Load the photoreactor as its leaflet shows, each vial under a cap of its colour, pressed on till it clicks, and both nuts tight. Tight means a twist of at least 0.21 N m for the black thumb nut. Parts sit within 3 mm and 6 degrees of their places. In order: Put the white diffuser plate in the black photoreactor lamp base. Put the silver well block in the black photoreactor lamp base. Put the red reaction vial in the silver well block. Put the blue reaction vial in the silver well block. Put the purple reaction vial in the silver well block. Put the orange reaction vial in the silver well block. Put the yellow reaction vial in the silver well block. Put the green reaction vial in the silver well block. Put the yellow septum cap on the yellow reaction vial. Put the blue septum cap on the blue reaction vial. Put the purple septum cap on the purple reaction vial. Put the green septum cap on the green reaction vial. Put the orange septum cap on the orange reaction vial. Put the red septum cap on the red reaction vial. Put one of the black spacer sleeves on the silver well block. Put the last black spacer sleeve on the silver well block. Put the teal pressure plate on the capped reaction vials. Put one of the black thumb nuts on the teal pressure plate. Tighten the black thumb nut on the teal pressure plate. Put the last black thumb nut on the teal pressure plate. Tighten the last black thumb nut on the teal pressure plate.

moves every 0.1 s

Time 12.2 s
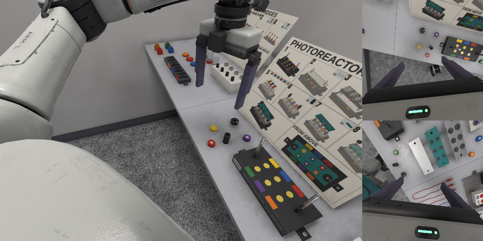C544 R598575228500600500597500476128e615523156 L526573347500600500567500425128e453522338 E540544

B514501544
R500500499 B512500536
L501500500 B509500527
B506500517
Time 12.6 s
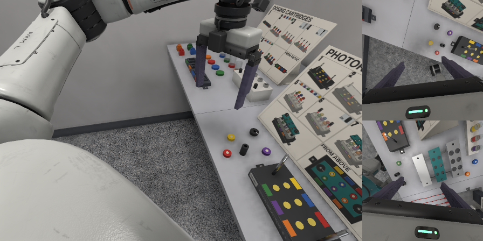C544 R598575228500600500597500476128e615523156 L526573347500600500567499425128e453522338 E540544

R500500498500501500500 L501500499
hold
hold
hold
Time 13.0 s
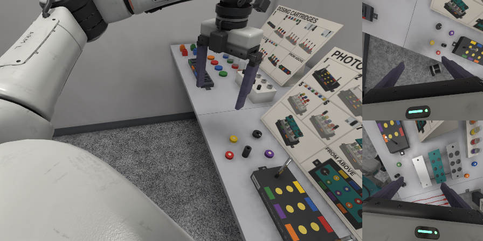C544 R598575227500600500597500475128e615523156 L527573347500600500567500425128e454522339 E540544

hold
E494500
E475500
E445499
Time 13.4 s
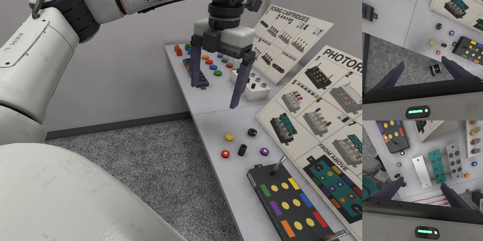C544 R598575233500600500598500481128e619523162 L520573348500600500571500429128e448522336 E537544

E411498
E383498
E363498
E356498
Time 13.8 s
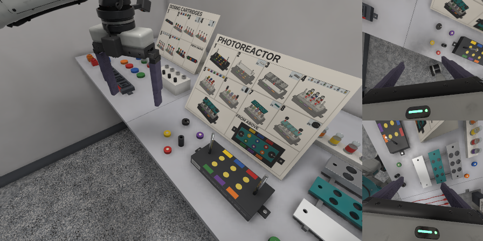C544 R584575278500600500595500530128e636524227 L461573341500600500596500472128e403522296 E508543

E360497
E378497
E405498
E441499
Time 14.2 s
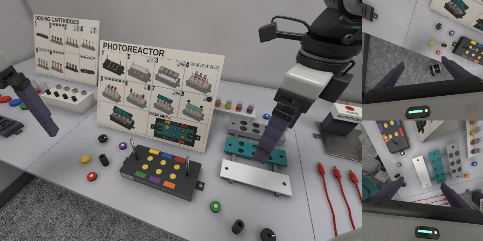C543 R550575312500600500568500573128e620524292 L411574306500600500597500523128e383522238 E479543

hold
hold
hold
hold
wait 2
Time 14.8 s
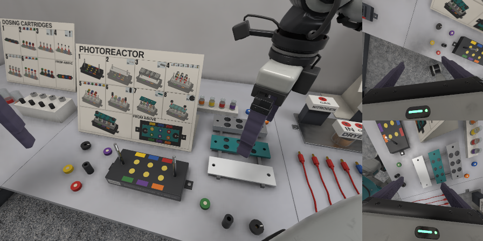C543 R544575315500600500563500578128e616524300 L406574300500600500596500529128e383522230 E475543

R495495503500493500460
R491494506500486500460
R489514506500480500460
R491538504500478500500
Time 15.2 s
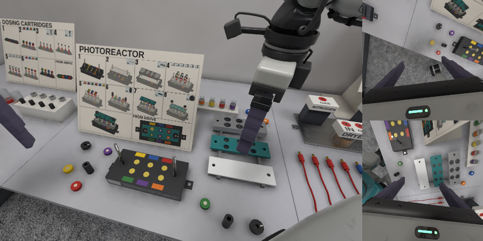C543 R541577317500600500548500588109e613523302 L406574300500600500596500529128e383522230 E475543

R498552501500481500466
R505555499500486501500
R509552496501490501500e511520493
R511546494501492501500e512516490
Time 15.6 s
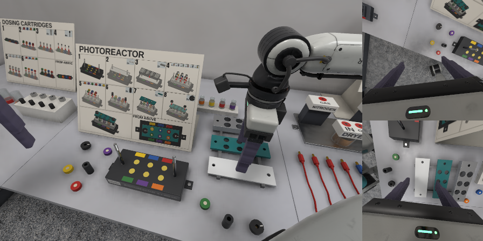C543 R542600317501600500526500597082e615531302 L406574300500600500596500529128e383522230 E475543

R508534496500494500500
R504522498500496500500
R502510499
hold
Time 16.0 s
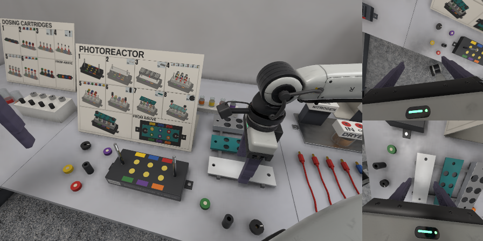C543 R545610315501600500519500598075e617534301 L406574300500600500596500529128e383522230 E475543

R500500500
hold
hold
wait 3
R499507500
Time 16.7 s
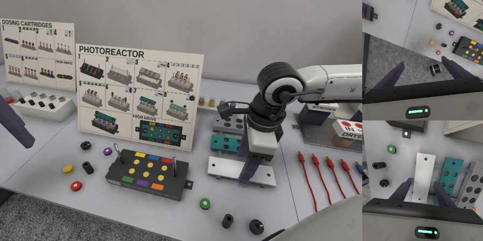C543 R544611315500600500520500598075e618534301 L406574300500600500596500529128e383522230 E475543

R499514499
R500511499
hold
hold
hold
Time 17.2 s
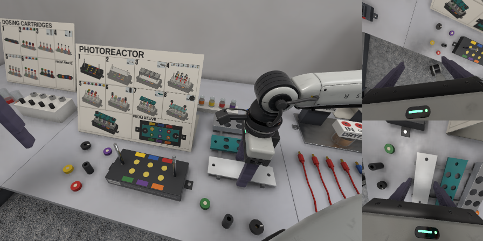C543 R544614315500600500520500598075e617535302 L406574300500600500596500529128e383522230 E475543

R500500501500500500460
R500500500500500500460
R500500500500500500460
hold
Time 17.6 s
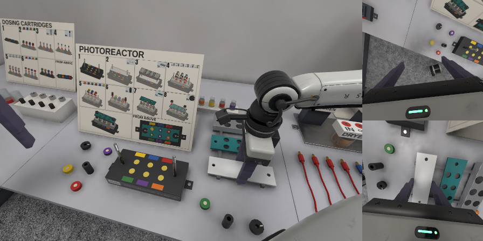C543 R544614315500600500520500598058e617535301 L406574300500600500596500529128e383522230 E475543

R500500500500500500460
R500500500500500500490
R500500500500500500490
R500500500500500500490
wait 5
R496486500
R490471501
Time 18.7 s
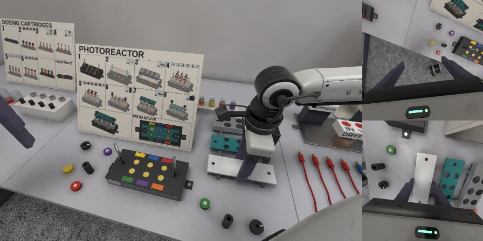C543 R543610315500600500520500598058e617534302 L406574300500600500596500529128e383522230 E475543

R478460503
R466456504
R457456504500501500500e461463524
R454459502e457463521
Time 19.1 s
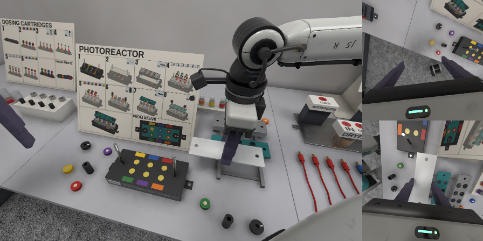C543 R528591317501600500521500598058e605522310 L406574300500600500596500529128e383522230 E475543

R450464500500501501500e453467518
R447470497500501501500e449471515
R444477493500501501500e446475512
R443484490500501501500e444480509
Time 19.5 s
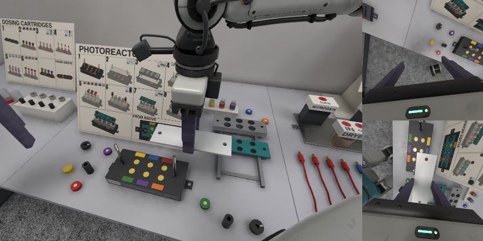C543 R504579314501600500522500598058e582509317 L406574300500600500596500529128e383522230 E475543

R445496489500501500500e445487507
R450508491500501501500e450495506
R465514495
R482514498
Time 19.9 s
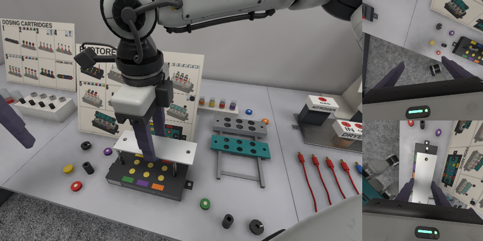C543 R486583310501600500523500597058e560506319 L406574300500600500596500529128e383522230 E475543

R494510500
hold
hold
hold
hold
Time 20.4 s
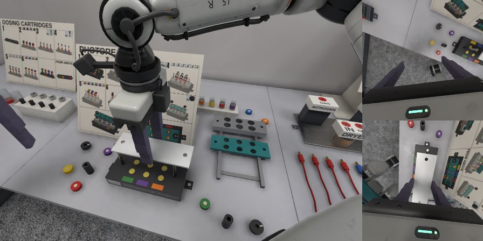C543 R485584310500600500523500597058e559507319 L406574300500600500596500529128e383522230 E475543

hold
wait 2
R492501502500500499500
R485501504
R484502503500500499500
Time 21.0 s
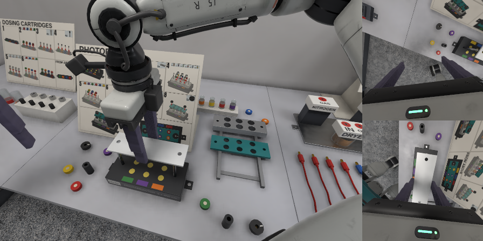C543 R481585312501600500523500597058e555507320 L406574300500600500596500529128e383522230 E475543

R488501502
R494502501500500500500
R498503501
R500505501
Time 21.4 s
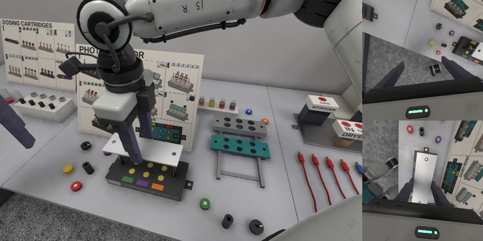C543 R479586312502600500523500597058e552508320 L406574300500600500596500529128e383522230 E475543

R500506500
R500510500
R500513500
R500515500
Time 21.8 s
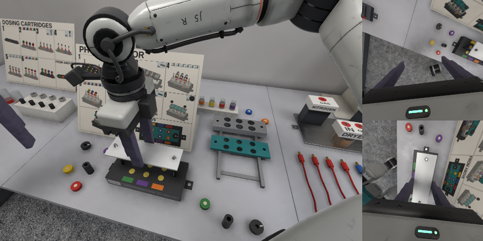C543 R479591312502600500523500597058e551510320 L406574300500600500596500529128e383522230 E475543

R500514500
R500509500
hold
hold
hold
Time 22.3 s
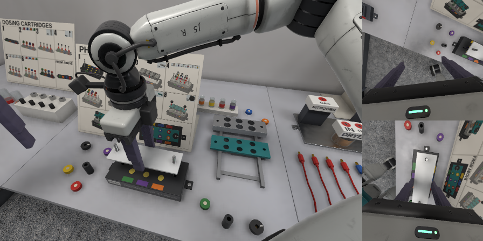C543 R479594312502600500523500597058e551512321 L406574300500600500596500529128e383522230 E475543

R500513500
R500526500
R500532499
R500529500e495510503
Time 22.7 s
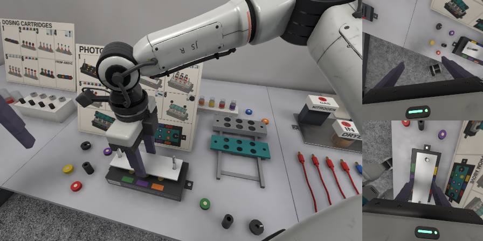C543 R479603312502600500523500597058e549516323 L406574300500600500596500529128e383522230 E475543

R500520500
R500510500
R500504500
hold
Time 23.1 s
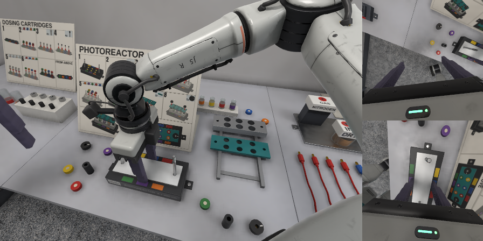C543 R479609312501600500523500597058e548518323 L406574300500600500596500529128e383522230 E475543

hold
R501501500500500500515
R501501500500500500512
hold
hold
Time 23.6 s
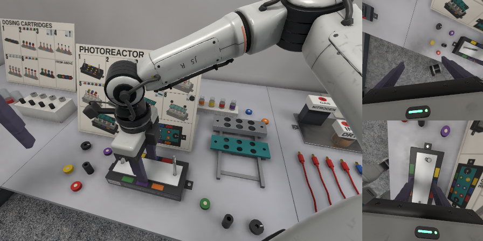C543 R479609312501600500523500597059e549518323 L406574300500600500596500529128e383522230 E475543

hold
R500501499
hold
hold
R504490498
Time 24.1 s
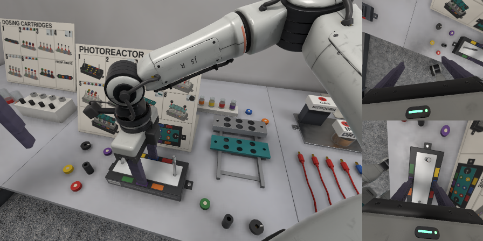C543 R479609312501600500523500597070e549518323 L406574300500600500596500529128e383522230 E475543

R512479496
R530473494
R547475492
R557479496
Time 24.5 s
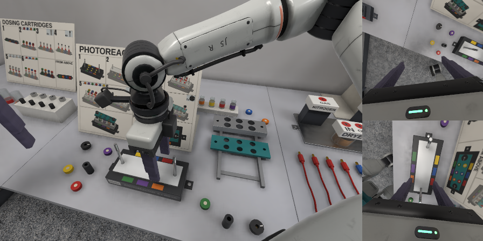C543 R491599310501600500523500597070e562512322 L406574300500600500596500529128e383522230 E475543

R559483504e563497488
R557489517500499499500e562505485
R554493529e557513484
R549497540499499499500e548517485
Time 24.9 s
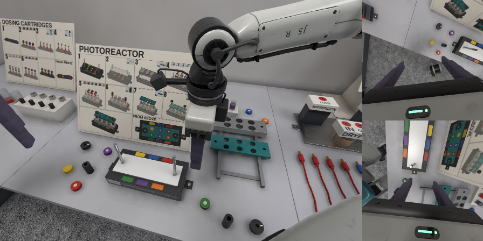C543 R515593316500600500522500598070e589514316 L406574300500600500596500529128e383522230 E475543

R544500547500499499500
R542506548500498499500
R542510548
R542514547
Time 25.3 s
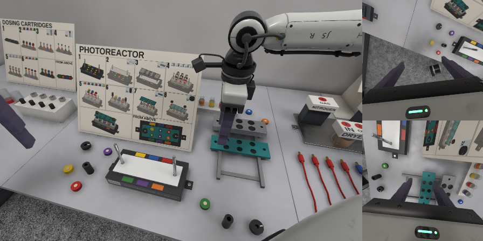C543 R533595337500600499520501598070e604523311 L406574300500600500596500529128e383522230 E475543

R541516546501499500500e514512492
R539518543
R534517539
R525516528
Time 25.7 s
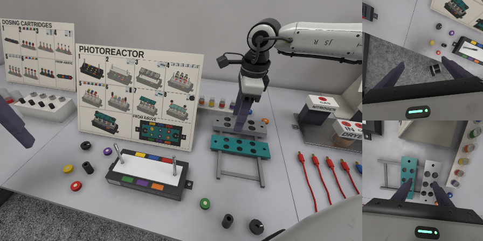C543 R549602355499600499519501598070e608528309 L406574300500600500596500529128e383522230 E475543

R515513517
R507508508501500499500
hold
hold
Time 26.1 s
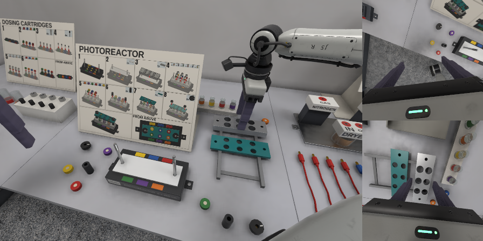C543 R553606359500600500519500598070e608529309 L406574300500600500596500529128e383522230 E475543

hold
hold
hold
hold
R500509500500501500506
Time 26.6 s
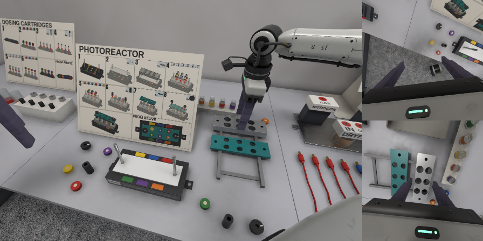C543 R553606359500600500519500598070e608529309 L406574300500600500596500529128e383522230 E475543

R500516500
R500516500
R500512500
R500506500
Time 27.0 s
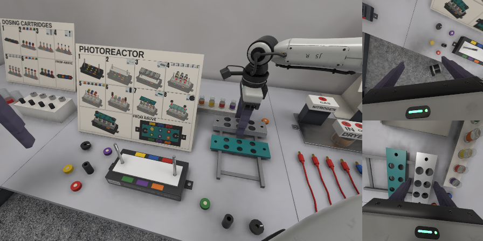C543 R553612359500600500520500598076e608531310 L406574300500600500596500529128e383522230 E475543

R500502500
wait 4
R500500500500500500460
R500500500500500500460
R500500500500500500460
hold
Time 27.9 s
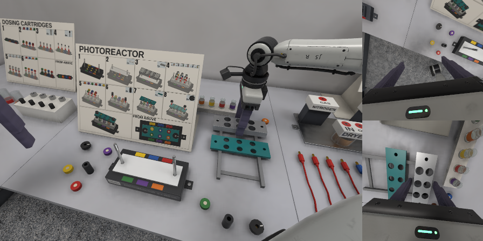C543 R553612359500600500520500598062e608531310 L406574300500600500596500529128e383522230 E475543

R500500500500500500460
R500500500500500500490
R500500500500500500490
R500500500500500500490
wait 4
R498489497
R495476491
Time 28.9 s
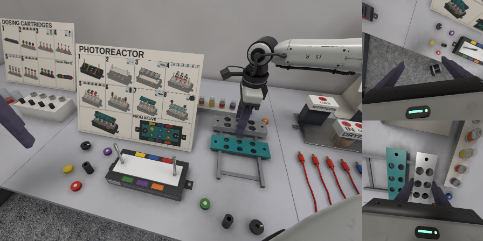C543 R553611358500600500520500598059e608531309 L406574300500600500596500529128e383522230 E475543

R486466479e504489494
R479462465e503486494
R475462458
R473464457
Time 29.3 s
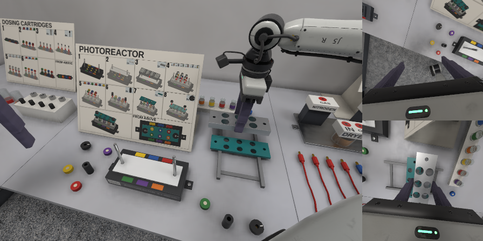C543 R545596346500600501520499598059e610526307 L406574300500600500596500529128e383522230 E475543

R470468457
R466471458499501500500
R459475461e476474510
R454478464e467471513
